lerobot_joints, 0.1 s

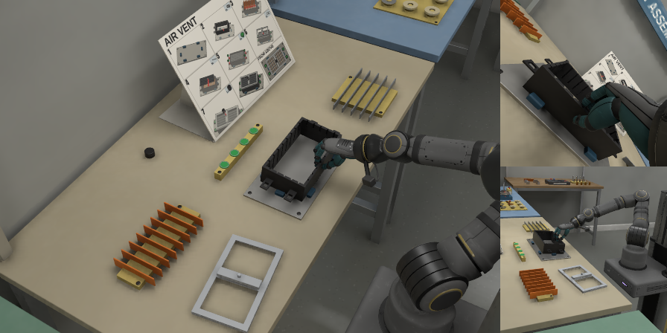R joints 134 56 89 130 -19 10 -50, 392 -249 909, 40 -3 -91, 92 2 40, 3, tips 12 31 105, 20 46 106, 5 46 106. Torso joints 473. Base. Camera 23 697 1922, 36 -60 -71, -86 -50 -2
{"j1.pos": 133.7, "j2.pos": 55.6, "j3.pos": 88.9, "j4.pos": 130.3, "j5.pos": -19.2, "j6.pos": 10.1, "j7.pos": -49.8, "grip.pos": 4, "thumb_x.pos": 11.6, "thumb_y.pos": 30.8, "thumb_z.pos": 104.5, "index_x.pos": 20.0, "index_y.pos": 46.4, "index_z.pos": 105.6, "middle_x.pos": 4.8, "middle_y.pos": 46.5, "middle_z.pos": 105.7, "t1.pos": 473.1, "forward.pos": 0.0, "left.pos": 0.0, "turn_left.pos": 0.0}

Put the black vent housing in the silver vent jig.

{"j1.pos": 131.3, "j2.pos": 52.0, "j3.pos": 88.1, "j4.pos": 128.4, "j5.pos": -18.1, "j6.pos": 11.8, "j7.pos": -47.8, "grip.pos": 0, "thumb_x.pos": 13.4, "thumb_y.pos": 40.0, "thumb_z.pos": 101.8, "index_x.pos": 19.2, "index_y.pos": 40.9, "index_z.pos": 103.7, "middle_x.pos": 4.6, "middle_y.pos": 41.5, "middle_z.pos": 103.2, "t1.pos": 473.0, "forward.pos": 0.0, "left.pos": 0.1, "turn_left.pos": 0.0}
